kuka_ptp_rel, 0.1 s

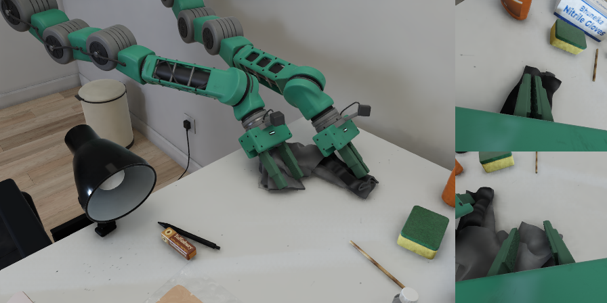R joints -29 62 19 10 143 52 9, 788 120 756, 77 11 -62, 22 -97 11, 46. L joints -1 56 25 13 150 53 17, 860 272 756, 75 19 -63, 34 -93 13, 5. Torso joints 93. Base. Camera 1254 -323 1290, -69 42 -58, 51 86 0

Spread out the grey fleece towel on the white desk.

R: PTP_REL {A1 -0.02, A2 -0.01, A3 -0.06, A4 0.04, A5 -0.01, A6 -0.07, A7 0.07}
R: GRIP(36.0)
L: GRIP(6.8)
